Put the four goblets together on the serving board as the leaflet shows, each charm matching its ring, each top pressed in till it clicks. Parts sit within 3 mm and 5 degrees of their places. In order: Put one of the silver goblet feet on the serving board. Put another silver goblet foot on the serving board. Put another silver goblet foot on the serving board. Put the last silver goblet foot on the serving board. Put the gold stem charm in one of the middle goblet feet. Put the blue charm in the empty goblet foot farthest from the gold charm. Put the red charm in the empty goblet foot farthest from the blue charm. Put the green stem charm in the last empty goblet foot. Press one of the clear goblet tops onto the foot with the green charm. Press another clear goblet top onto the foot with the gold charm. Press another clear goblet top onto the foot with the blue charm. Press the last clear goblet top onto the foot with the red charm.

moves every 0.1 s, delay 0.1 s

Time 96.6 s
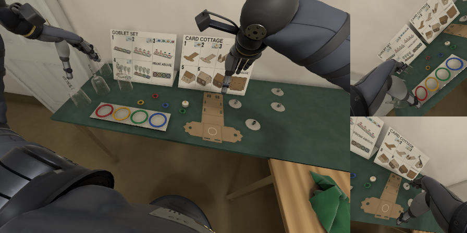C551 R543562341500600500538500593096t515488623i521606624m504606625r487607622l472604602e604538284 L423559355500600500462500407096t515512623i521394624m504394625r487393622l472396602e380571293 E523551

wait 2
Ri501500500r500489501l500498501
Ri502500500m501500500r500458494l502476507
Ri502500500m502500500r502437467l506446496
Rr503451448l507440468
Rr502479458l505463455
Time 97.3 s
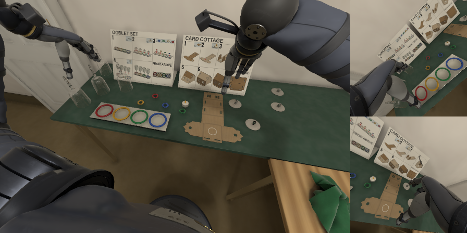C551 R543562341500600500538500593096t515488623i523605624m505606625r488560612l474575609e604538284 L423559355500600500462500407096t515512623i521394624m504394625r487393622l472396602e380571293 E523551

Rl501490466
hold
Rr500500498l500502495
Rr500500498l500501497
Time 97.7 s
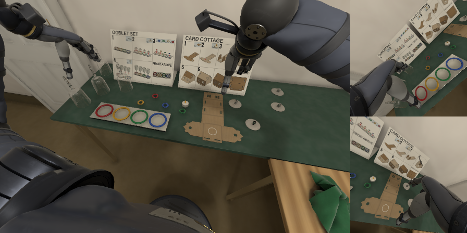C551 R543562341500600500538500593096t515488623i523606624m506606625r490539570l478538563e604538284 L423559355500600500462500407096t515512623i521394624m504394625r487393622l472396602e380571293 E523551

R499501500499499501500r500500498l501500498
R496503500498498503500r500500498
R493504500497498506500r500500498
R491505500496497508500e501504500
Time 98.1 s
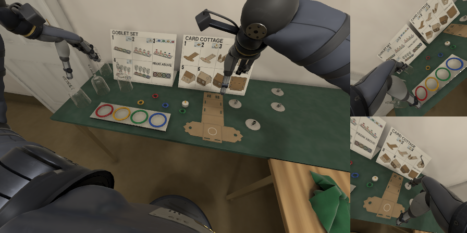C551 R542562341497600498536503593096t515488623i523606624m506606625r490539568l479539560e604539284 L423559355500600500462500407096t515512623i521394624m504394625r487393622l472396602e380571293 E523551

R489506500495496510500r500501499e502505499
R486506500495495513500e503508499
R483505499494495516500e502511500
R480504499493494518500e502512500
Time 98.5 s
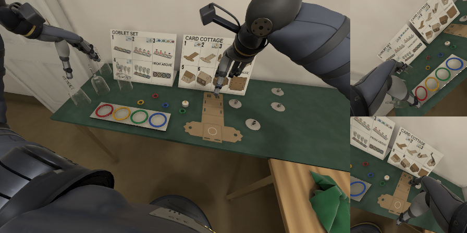C551 R534565340477597488526518595096t515488623i523606624m506606625r490540567l479539560e605543284 L423559355500600500462500407096t515512623i521394624m504394625r487393622l472396602e380571293 E523551

R478502500493494521500e503513499
R477498500493494524500e503514499 Le500501500
R477494501492495527500e503517499
R478488503492496530500e503518498
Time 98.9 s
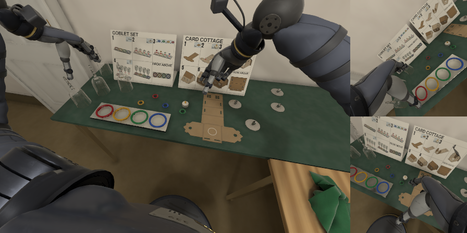C551 R523564340447581473508536593096t515488623i523606624m506606625r490540567l479539560e606550284 L423560355500600500462500407096t515512623i521394624m504394625r487393622l472396602e380571293 E523551

R480481505493498532500e503520497
R484475508493500535500e504521496
R491468513493502538500e504521495
R500463520493505540500e503523495
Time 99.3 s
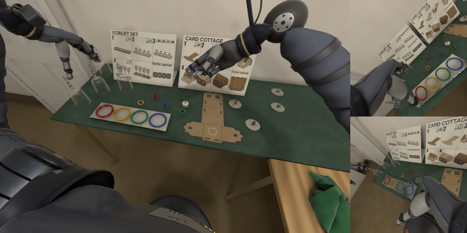C551 R515554342419547466488544589096t515488623i523606624m506606625r490540567l479539560e606555283 L423559355500600500462500407096t515512623i521394624m504394625r487393622l472396602e380571293 E523551

R511459526493508542500e503523494
R525459533492511543500e503525493
R541461540491515544500e502526492
R558468547490519545500e502527490
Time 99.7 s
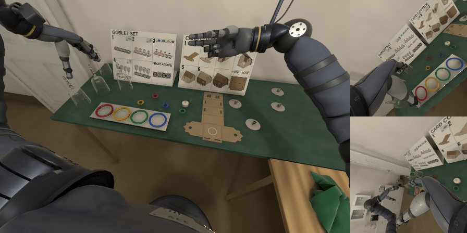C551 R521533355404485476472542586096t515488623i523606624m506606625r490540567l479539560e608565281 L423559355500600500462500407096t515512623i521394624m504394625r487393622l472396602e380571293 E523551

R575478551488523546500e502527489
R591494554485526545500e501527488
R594509553483528542500e499523491
R573517547482526534500e497513497
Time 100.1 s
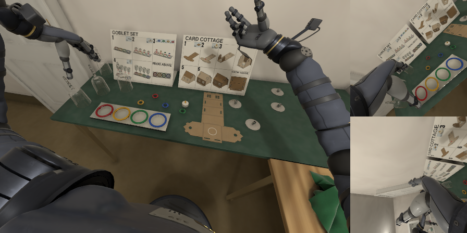C551 R557524380433427516476542587096t515488623i523606624m506606625r490540567l479539560e608576277 L423559355500600500462500407096t515512623i521394624m504394625r487393622l472396602e380571293 E523551

R540514540483522525500e493501505
R516507533486519520500e491493511
R508503527488519518500e490489513
R509505523489519517500e490487513
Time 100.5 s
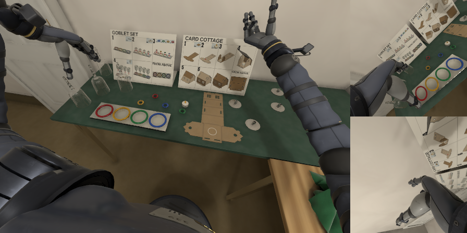C551 R575529399474418550486555582096t515488623i523606624m506606625r490540567l479539560e605578278 L423559355500600500462500407096t515512623i521394624m504394625r487393622l472396602e380571293 E523551

R511502516492520517500
R512503510493520516500e490485512
R512503504495520516500e491484512
R512501498498521516500e490485512
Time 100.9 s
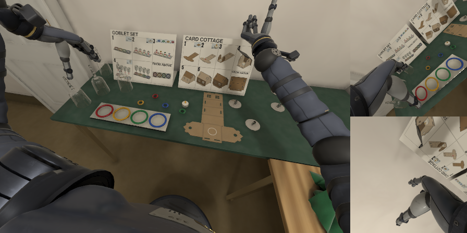C551 R582532405511423563495562578096t515488623i523606624m506606625r490540567l479539560e601573283 L423560355500600500462500407096t515512623i521394624m504394625r487393622l472396602e380571293 E523551

R512501493500522515500e488486511
R515501488501522517500e488485510
R528506484501522526500e491484509
R543516482501522539500e496483506
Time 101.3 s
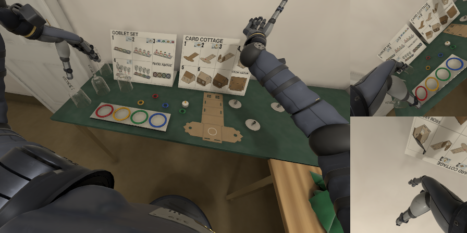C551 R591533401550432553504563578096t515488623i523606624m506606625r490540567l479539560e596567288 L423560355500600500462500407096t515512623i521394624m504394625r487393622l472396602e380571293 E523551

R547526482500520546500e499482504
R538531483502517549500e500484503
R523531487507515549500e499487502
R509529492511513546500e498491503
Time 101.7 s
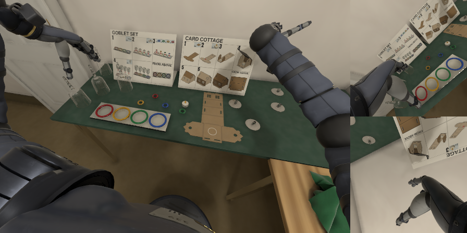C551 R611549393595491529480554582096t515488623i523606624m506606625r490540567l479539560e595559290 L423559355500600500462500407096t515512623i521394624m504394625r487393622l472396602e380571293 E523551

R499525496513513542500e499492500
R495523497513513540500e499495501
R493518497512513538500e499495502
R491516497510514535500e499495501
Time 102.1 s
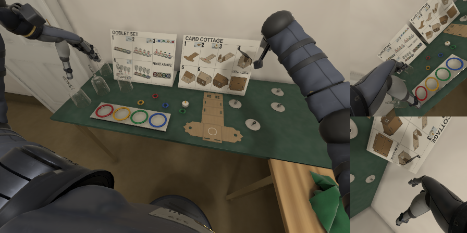C551 R609561390588546513474523594096t515488623i523606624m506606625r490540567l479539560e595556290 L423559355500600500462500407096t515512623i521394624m504394625r487393622l472396602e380571293 E523551

R488513498509514533500e500494500
R487511498508514531500e500495501
R487508498506514529500e500496499
R486506498505513527500e499497501
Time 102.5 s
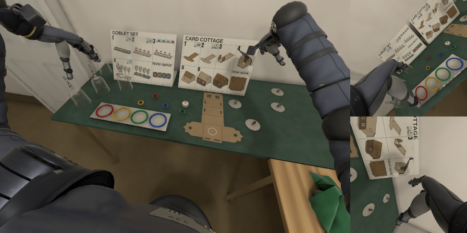C551 R604567389563578505486504599096t515488623i523606624m506606625r490540567l479539560e595554290 L423560355500600500462500407096t515512623i521394624m504394625r487393622l472396602e380571293 E523551

R486504499504512525500e499496501
R487502499503512523500e499496500
R488501499503511520500e500498500
R489501499502510518500e500498500
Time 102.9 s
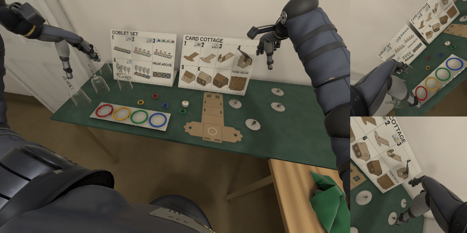C551 R596569389531595501505497600096t515488623i523606624m506606625r490540567l479539560e594552291 L423559355500600500462500407096t515512623i521394624m504394625r487393622l472396602e380571293 E523551

R490500499501509516500e500497500
R491499499501507514500e501497500
R493499499500506511500
R495499499500505508500
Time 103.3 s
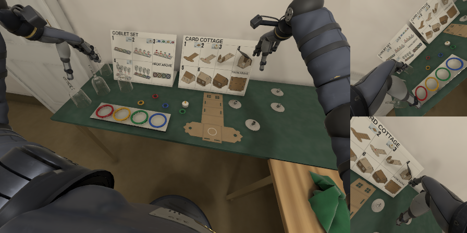C551 R591570388508600500518498598096t515488623i523606624m506606625r490540567l479539560e595553291 L423560355500600500462500407096t515512623i521394624m504394625r487393622l472396602e380572293 E523551

R495499500500504506500
R497499500500502504500
R499499500
R500500500500500501500
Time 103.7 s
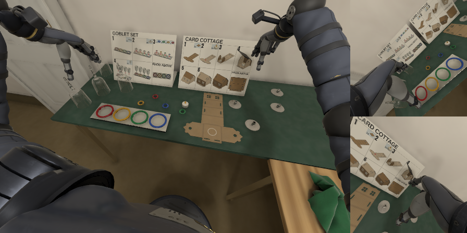C551 R589570388500600500523500597096t515488623i523606624m506606625r490540567l479539560e594553291 L423561355500600500462500407096t515512623i521394624m504394625r487393622l472396602e381572293 E523551

hold
hold
R500504500t500504501i500493501m500496500
R499511500t500512501i500485501m500488500
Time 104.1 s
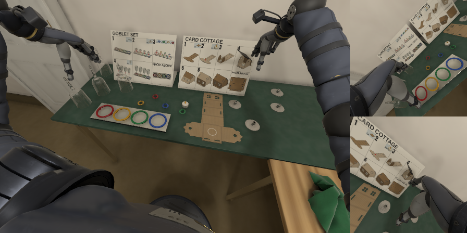C551 R589570388500600500523500597096t515488623i523605624m506606625r490540567l479539560e594552291 L423560355500600500462500407096t515512623i521394624m504394625r487393622l472396602e380572293 E523551

R500524500i500486501m500488500
R502535500t500513500i500489500m500488500
R502543499t500512500i500489500m500488500
R501546498t500513500i500490500m500488500
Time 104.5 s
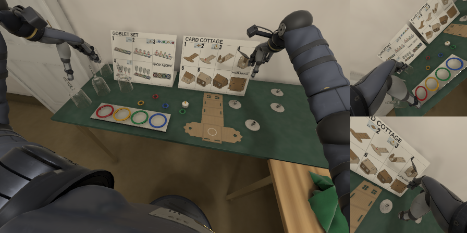C551 R589582388500600500523500597071t515503624i523587626m506591625r490540567l479539560e595559290 L423560355500600500462500407096t515512623i521394624m504394625r487393622l472396602e380572293 E523551

R500548499t500513500i501489500m500488500
R501548500t500511500i501494500m500488500
R501548500t500508500i500494500m500495500
R501547500t500502500m500495500
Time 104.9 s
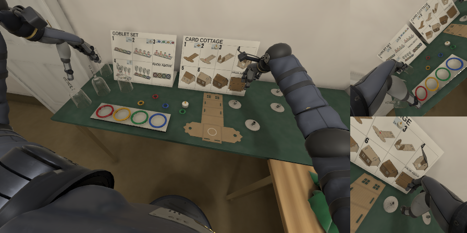C551 R589604388500600499523501597042t515518624i524576626m506575625r490540567l479539560e596571287 L423560355500600500462500407096t515512623i521394624m504394625r487393622l472396602e380572293 E523551

R500543500t500498500i500499500m500499500e498517495
R500536500t500504499i500496499m500496499r500500499l500500499
R500526500t500502500i500499500m501499500
R499518500t500505500i500497500m500498500
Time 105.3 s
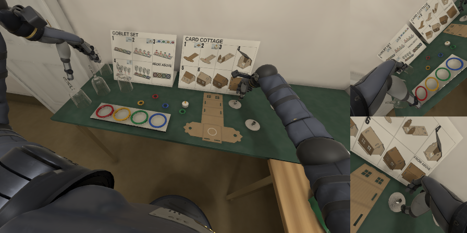C551 R589622388500600499523501597035t515522624i524571625m506572625r490540566l479539559e594580285 L423560355500600500462500407096t515512623i521394624m504394625r487393622l472396602e380572293 E523551

R499510500t500500501i500501500m500501500
R499505500t500499500l500500501
hold
hold
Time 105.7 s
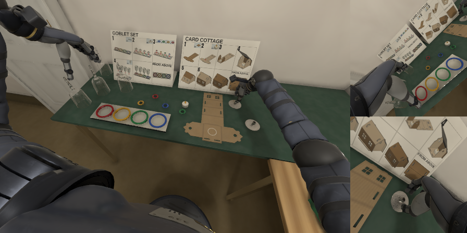C551 R589625388500600500523500597036t515521624i524572625m506573625r490540566l479539560e593581285 L423560355500600500462500407096t515512623i521394624m504394625r487393622l472396602e380572293 E523551

hold
R501507499
R502514499
R501516499
R500514499t500504500i500496500m500497500
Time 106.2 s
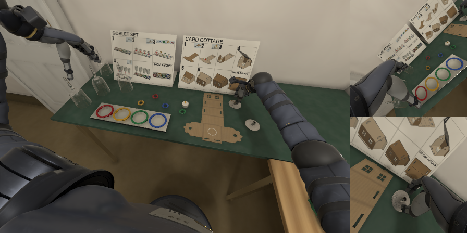C551 R590628388500600500523500597036t515521624i524572625m506573625r490540566l478539560e593582285 L423560355500600500462500407096t515512623i521394624m504394625r487393622l472396602e380572293 E523551

R500510499t500512500i500489500m500489500
R500505499i500489500m500489500
Rt500505500i500495500m500495500
R500500500t501508498i499496499m500496499r500500499l500500499
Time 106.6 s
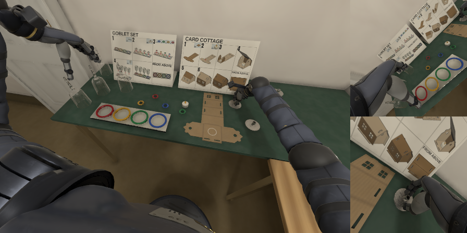C551 R589633388500600500523500597016t515531624i524562625m506562625r490540566l478539560e592584284 L423560355500600500462500407096t515512623i521394624m504394625r487393622l472396602e380572293 E523551

Rt500501500i500497500m500497500r500500501
R500500500t500502500m500496500r500500501
Rt500504499i500498499m500498499r500501500
Rt501517494i498493497m500493496r500500497l501501498
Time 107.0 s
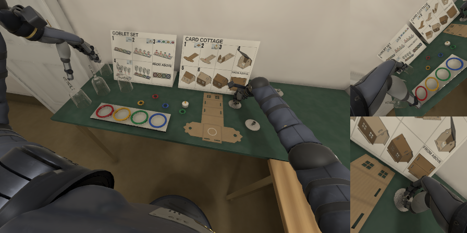C551 R589633388500600500523500597010t516534624i524559625m506559625r490540566l478539559e592584284 L423560355500600500462500407096t515512623i521394624m504394625r487393622l472396602e380572293 E523551

R500499500t501517493l501501497
R499494500t501511496i499495498m500495498r500500497
R497488499500499500500t501511496i499494498r500500497l501500498
R490483497500497500500t501512496i499493497m499494497r500500497l501500498
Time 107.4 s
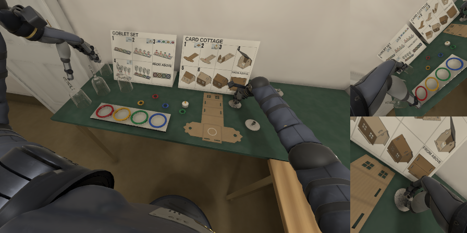C551 R589631388500600500523500597007t516537623i523559625m506559624r490540563l479540556e593583284 L423560355500600500462500407096t515512623i521394624m504394625r487393622l472396602e380572293 E523551

R479480495500494500500t501514495i499491497m499492497r500500497l500500498
R464481491500491500500r500500497l500500498
R453484487500489500500l500500498
R448489484500487500500t502515494r500501497l500501498e500505497
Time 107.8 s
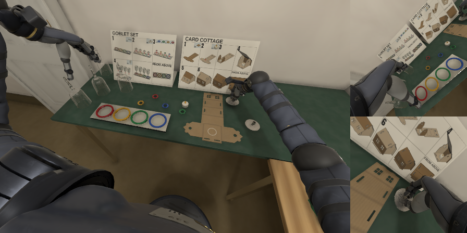C551 R580624385500600500515500599006t515537623i524558624m505558624r490540560l479540554e594584283 L423560355500600500462500407096t515512623i521394624m504394625r487393622l472396602e380572293 E523551

R447493484500486500500t502517494i498491497m500492497
R448496484500485500500l500501499
R448498483499485501500t502516494r499501499l500501499
R447499483499485501500t501514495
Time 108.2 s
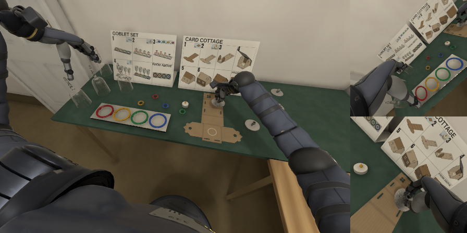C551 R554620377501600501491499600005t515538623i524558625m505558625r490541557l478541552e592588282 L423560355500600500462500407096t515512623i521394624m504394625r487393622l472396602e380572293 E523551

R447500484500484500500t501512496i498492497m500493497r500502499
R447500484500484500500t501511496m500494497
R447500483500484500500t501510497i499493498
R447501484500484500500t501510497i499494498m501495498
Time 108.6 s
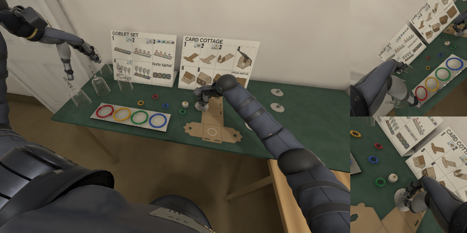C551 R531620370500600500468500595006t515537623i523558625m505558624r490543556l478542551e585590284 L423561355500600500462500407096t515512623i521394624m504394625r487393622l472396602e380572293 E523551

R448501485499485501500e480499508
R448501486499485501500t501509497i499495498m500496498e483492511
R448500486500485500500e486483514
R448501485500486500500t501508498i499496499e486477515
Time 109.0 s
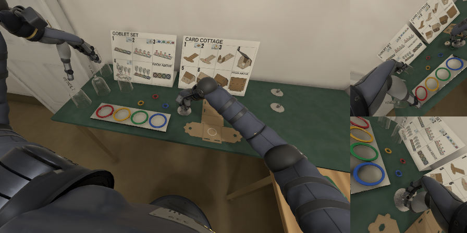C551 R508621363500600500446500584007t515536624i524558625m506558625r490543556l478542551e577586289 L423560355500600500462500407096t515512623i521394624m504394625r487393622l472396602e380572293 E523551

R449503484500487501500m500497499e484474515
R454505486500489501500t501508497e482477513
R461506489500491500500e481481511
R471507492500493500500t500506498e485485508
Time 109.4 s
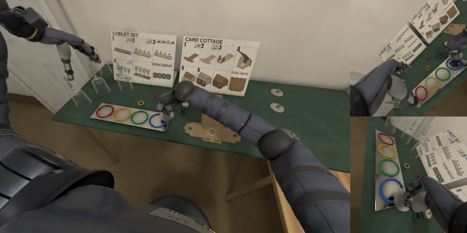C551 R489622357500600500433500574007t515536624i524558625m506558625r490543556l478542551e571579294 L423561355500600500462500407096t515512623i521394624m504394625r487393622l472396602e381572293 E523551

R482508495500496501500e490489505
R491506498500498501500t501507498i499495498m500496498e495495502
R496504499
hold
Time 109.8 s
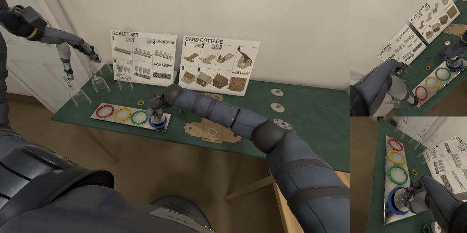C551 R479625354500600500428500569007t515536624i524558625m506558625r490543556l478542551e566574296 L423560355500600500462500407096t515512623i521394624m504394625r487393622l472396602e381572293 E523551

Rt501509497
Rt501510497
Ri499495498m500496498
R501501499
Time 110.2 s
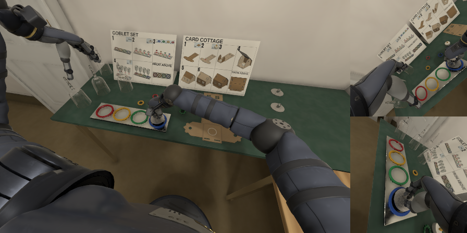C551 R479625354500600500427500569007t515536623i524558625m506558624r490543556l478542551e565574296 L423560355500600500462500407096t515512623i521394624m504394625r487393622l472396602e380572293 E523551

R501504499
R502507498
R501508499
R500508500
